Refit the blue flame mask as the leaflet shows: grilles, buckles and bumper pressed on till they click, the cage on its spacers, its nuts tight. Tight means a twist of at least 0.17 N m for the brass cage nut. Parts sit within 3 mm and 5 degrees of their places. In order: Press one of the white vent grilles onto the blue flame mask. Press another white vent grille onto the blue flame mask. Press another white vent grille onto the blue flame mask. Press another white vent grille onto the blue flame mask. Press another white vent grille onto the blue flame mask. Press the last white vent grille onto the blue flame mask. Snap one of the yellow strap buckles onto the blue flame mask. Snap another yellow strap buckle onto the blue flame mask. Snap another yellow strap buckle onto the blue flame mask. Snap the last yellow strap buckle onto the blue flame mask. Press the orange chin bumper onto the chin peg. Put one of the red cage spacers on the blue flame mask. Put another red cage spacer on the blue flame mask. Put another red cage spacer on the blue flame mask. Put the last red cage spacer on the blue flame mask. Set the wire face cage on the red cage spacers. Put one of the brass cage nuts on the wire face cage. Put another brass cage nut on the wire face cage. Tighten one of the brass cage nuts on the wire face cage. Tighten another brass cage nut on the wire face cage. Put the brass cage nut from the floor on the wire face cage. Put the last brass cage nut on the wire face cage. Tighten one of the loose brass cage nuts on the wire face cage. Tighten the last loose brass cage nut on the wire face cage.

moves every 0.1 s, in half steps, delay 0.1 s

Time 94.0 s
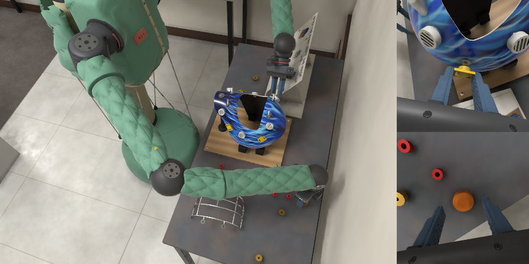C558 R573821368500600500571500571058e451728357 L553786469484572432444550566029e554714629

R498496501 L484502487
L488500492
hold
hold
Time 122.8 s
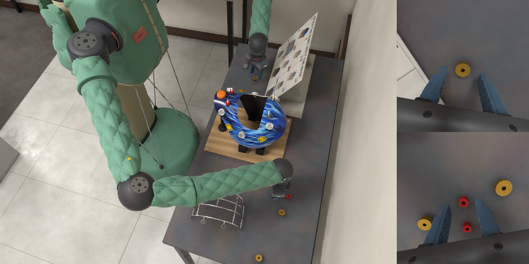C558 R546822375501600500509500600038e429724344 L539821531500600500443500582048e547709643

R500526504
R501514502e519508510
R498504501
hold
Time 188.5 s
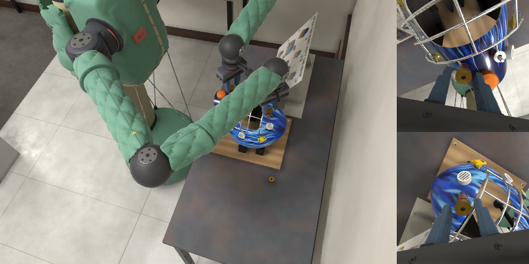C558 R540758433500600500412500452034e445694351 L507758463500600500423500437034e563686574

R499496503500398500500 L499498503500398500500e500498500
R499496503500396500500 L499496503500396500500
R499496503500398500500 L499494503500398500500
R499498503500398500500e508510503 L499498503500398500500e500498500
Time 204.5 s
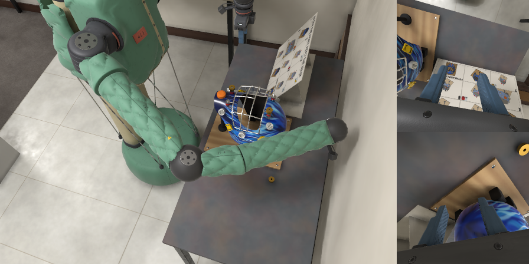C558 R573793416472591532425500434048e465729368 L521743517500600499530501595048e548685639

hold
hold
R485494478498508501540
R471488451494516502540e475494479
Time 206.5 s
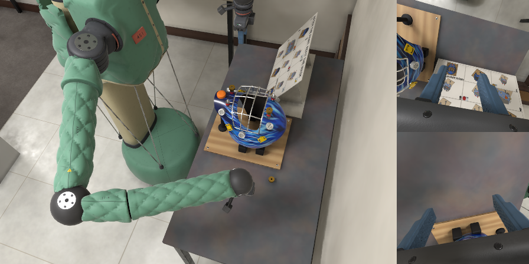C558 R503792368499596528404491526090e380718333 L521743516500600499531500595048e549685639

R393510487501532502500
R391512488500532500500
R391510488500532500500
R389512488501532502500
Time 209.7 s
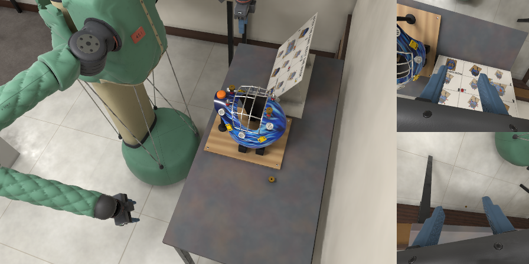C558 R406819359525594522474485595060e294688362 L521728518500600499530500595048e546679642

R529560536500506500500 L503434514e493476503
R521542528500506500500 L502452512e496482500
R511522517 L499472509
hold
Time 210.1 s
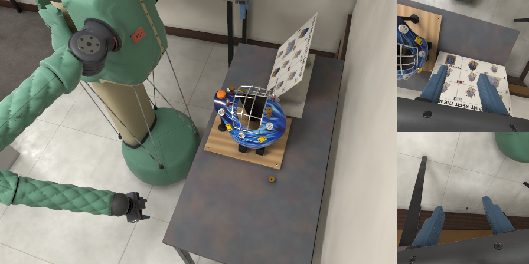C558 R412833366526594523478483596060e305695353 L522714520500600499531501595048e544674644

hold
hold
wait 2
L500500504
R500498500 L500500506
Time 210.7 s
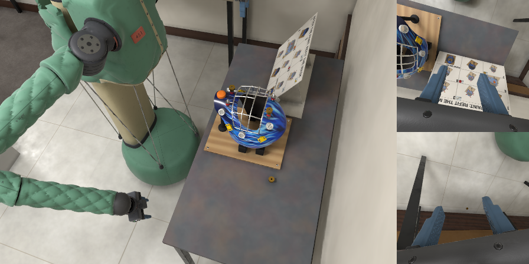C558 R412834367526594522479483596060e306695353 L522713521500600500530500595048e543673644

L500498506
hold
hold
hold
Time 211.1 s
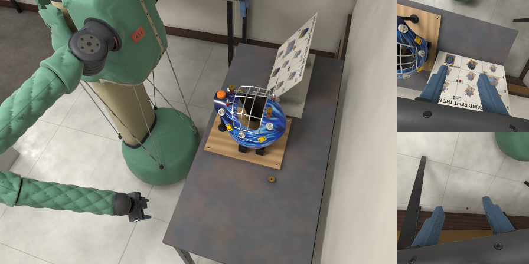C558 R412834366526594522479483596060e306696353 L523713521500600499531500595048e543673645

R499500503 L499502503
R499504503e504514499 L500506504e504510494
R501510502e502522499 L500512504e502516495
R501518502e504526499 L499518503e503522492
R499524503e504532499 L499524503e503530492
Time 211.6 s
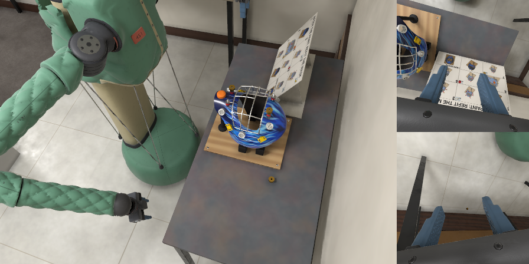C558 R412836366526594522479483596060e306698353 L523715521500600500531500595048e543675645

R498530501e504536499 L499532503e504536494
R498536501e507542495 L499538503e504540494
R501540502e511542494 L499542503e504540494
R499546503e514544491 L498548505e503546497
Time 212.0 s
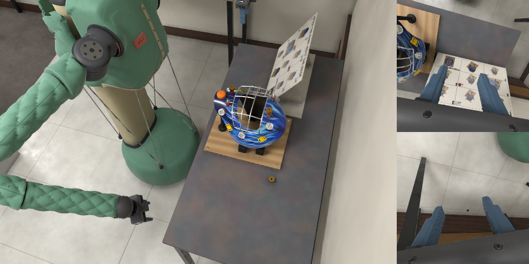C558 R412842366526594522479483596060e306705353 L523721521500600500530500595048e543682645

R499544503e509546495 L498544505e504546494
R501532502e505540496 L499534503e504538494
R501526502e504536499 L499528503e503532492
R497528503e504534499 L499528503e503532492
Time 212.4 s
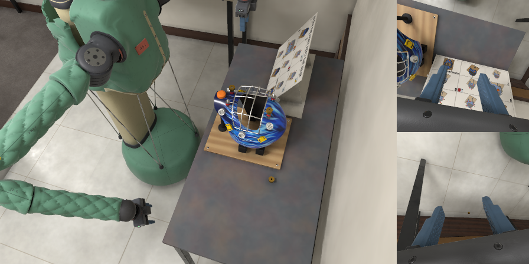C558 R413852366526594522479483596060e307713352 L523732521500600500531500595048e544691645

R500530500e505536496 L499530503e502534495
R501534502e505540496 L499534503e502538495
R501538502e505544496 L499538503e504542494
R499536503e505540496 L499538503e504540494
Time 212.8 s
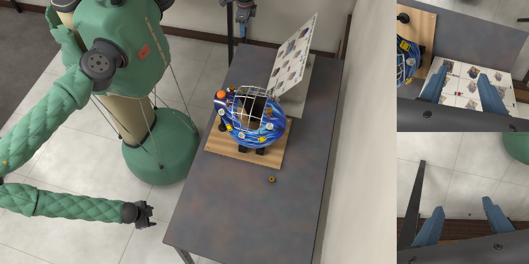C558 R412860366526594522479483596060e307721352 L523739521500600499530500595048e543699645

R498534501e505540496 L499536503e504538494
R499530503e504536499 L500530504e502536495
R501528502e504538499 L500530504e502536495
R499532503e505540496 L499534503e504538494
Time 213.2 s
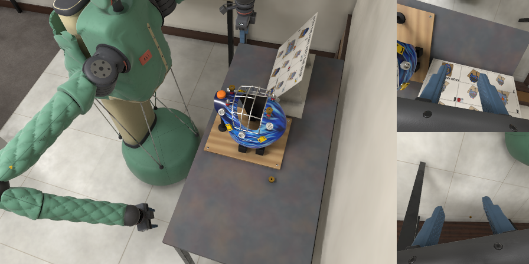C558 R412868366526594522479483596060e307729352 L523747521500600500531500595048e543707645

R500532500e507536495 L499534503e503536492
R498534501e507538495 L499534503e502536495
R501532502e502540499 L499532503e502536495
R501532502e504540499 L499534503e504538494
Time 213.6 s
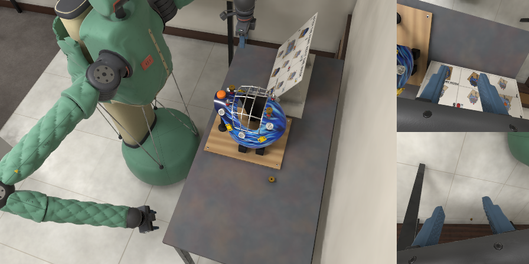C558 R412876366526594522479483596060e307736352 L523755521500600500531500595048e543714645

R501532502e505538496 L499534503e504536494
R498526501e504532499 L499528503e502532495
R498532501e504536499 L499532503e502536495
R499538503e505542496 L499538503e504542494
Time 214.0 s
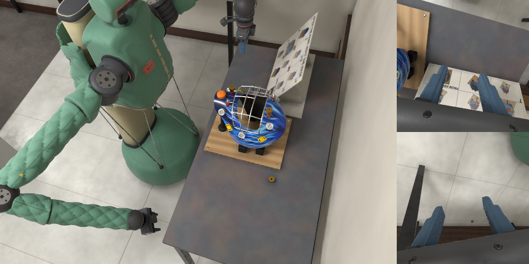C558 R412883366526594522479483596060e307744352 L523762521500600500530500595048e543722645

R501534502e505542496 L499536503e504540494
R500528500e504536499 L499530503e502534495
R498532501e504538499 L499532503e502536495
R499536503e506542498 L499536503e502540495
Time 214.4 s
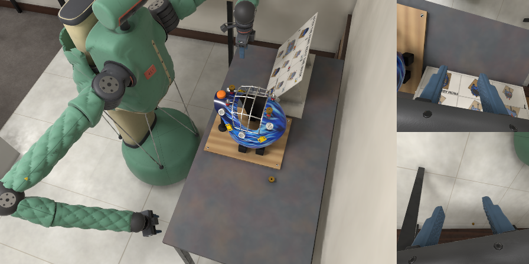C558 R412891366526594522479483596060e307752352 L523770521500600500531500595048e544730645

R501538502e505544496 L499540503e502542495
R501538502e504544499 L499540503e502544495
R500542500e505548496 L499544503e504548494
R498540501e505544496 L499540503e504544494
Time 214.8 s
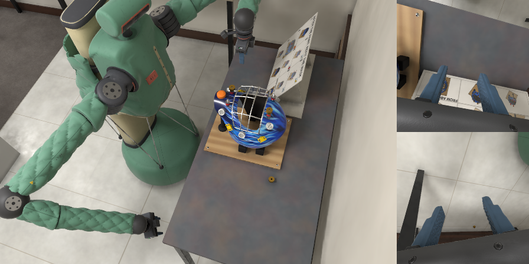C558 R412900366526594522479483596060e307761352 L523779521500600500531500595048e543738645

R499532503e504540499 L499534503e502536495
R501530502e504538499 L499532503e502536495
R500532500e504540499 L499534503e502538495
R500538500e505542496 L499538503e502542495
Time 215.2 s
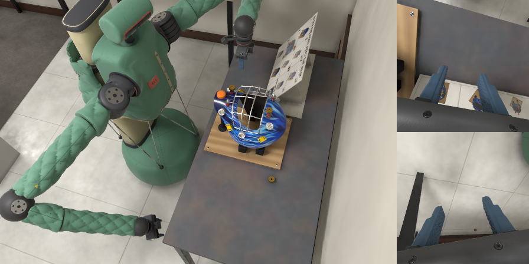C558 R412908367526594522479483596060e307769352 L522787521500600500531500595048e544747644

R499542503e505546496 L499542503e502544495
R499542503e505546496 L499542503e502546495
R500540500e504546499 L499542503e502546495
R498540501e502548499 L499542503e502546495
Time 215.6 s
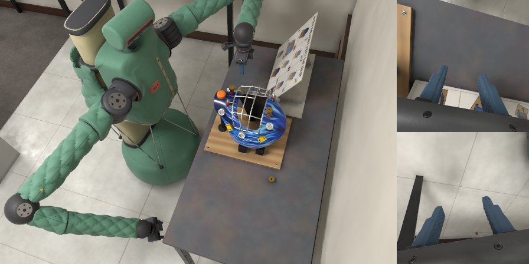C558 R412917366526594522479483596060e307778352 L522797521500600500531500595048e543756644

R501540502e502548499 L501542502e502546495
R501542502e504548499 L501542502e502546495
R500538500e502546499 L499538503e502544495
R498530501e496542501 L499532503e502540495
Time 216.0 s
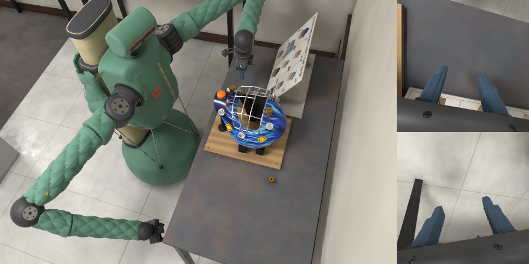C558 R412927367526594522479483596060e307788352 L523806521500600500531500595048e543766644

R499524503e498536501 L499526503e502534495
R501518502e502526499 L499518503e502524495
R500512500e505516496 L499512503e502516495
L499506503
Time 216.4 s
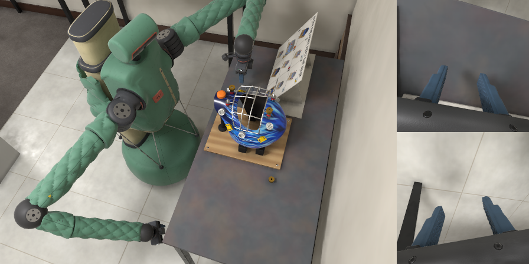C558 R412933367526594522479483596060e306795353 L523812521500600500531500595048e543773644

hold
hold
hold
R512520515502504499490
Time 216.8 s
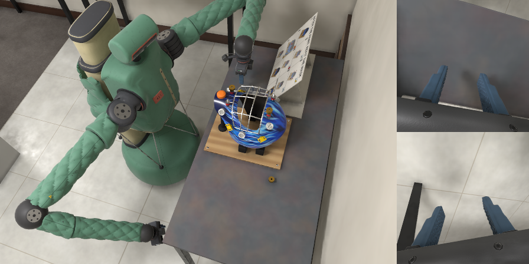C558 R412934366526594522479483596060e306796353 L522813521500600500531500595048e543773644

R524544529502508499500
R538566543503510501500
R545576551504514500500
R552578557504516500500
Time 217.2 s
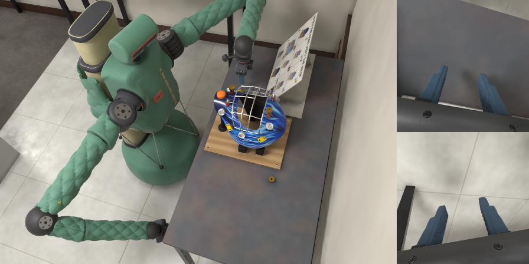C558 R419945373527594523485481597050e315802348 L523813521500600500530500595048e543773644

R552576559504518500500
R558572564504520500500
R560568567506522500500
R564562568506524500500
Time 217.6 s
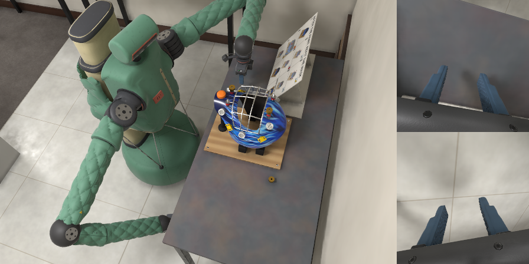C558 R431962386529593523499477597050e334816340 L523813521500600500531500595048e543773644

R567556571509526501500e584580492
R568550573509528501500e581582499
R571542576509528501500e569586508
R574536583511530500500
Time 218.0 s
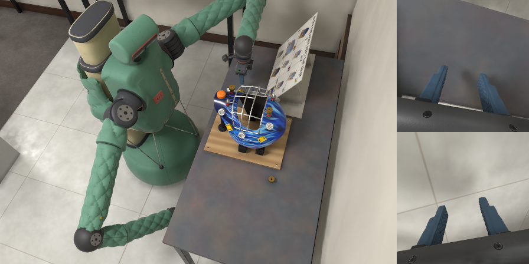C558 R445974402533591523517470594050e351833338 L523813521500600500531500595048e543773644

R576530582511532502500
R575522581511532502500
R576514582513532501500e549584528
R580508581515534501500e549582533
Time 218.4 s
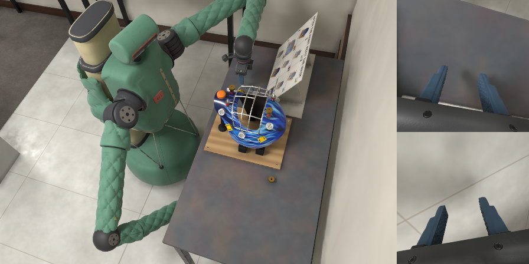C558 R462981420537590523539463584050e363853343 L523813521500600499530500595048e543773644

R585504577515536501500e548582537
R591504571517538500500e550582541
R597504564517540500500e551580545
R603504551520540501500
